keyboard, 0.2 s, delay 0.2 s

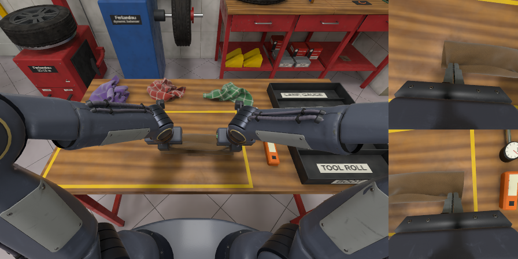R 126 549 361, 0 93 36, 100 0 0, 2. L -93 550 367, 1 93 36, 100 -1 0, 2. Base. Head 0 52. Camera 617, 0 79 61, 100 0 0

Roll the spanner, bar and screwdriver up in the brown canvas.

R> a1 f8 s17 i3 z2 L> a2 f8 s18 i3 z2
